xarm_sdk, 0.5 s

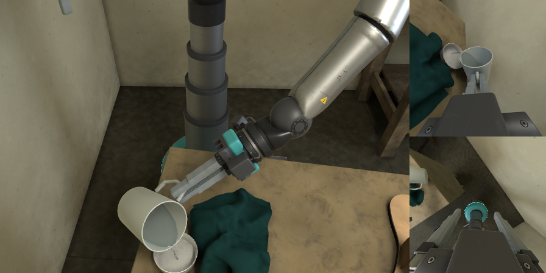R 401 13 1177, 0 0 -100, 0 -100 0, 80. L 419 377 957, 82 -32 -48, 34 -40 85, 8. Camera 634 668 1473, -47 -51 -72, -73 68 0
right.set_servo_cartesian([400.5, 12.7, 1177.2, -180.0, 0.0, 0.0])
right.set_gripper_position(850)
left.set_servo_cartesian([418.9, 376.7, 956.9, 119.4, -12.7, 61.6])
left.set_gripper_position(80)

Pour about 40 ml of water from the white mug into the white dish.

right.set_servo_cartesian([400.4, 12.7, 1177.3, -180.0, 0.0, 0.0])
left.set_servo_cartesian([418.4, 378.1, 957.5, 118.4, -12.1, 61.8])
left.set_gripper_position(3)
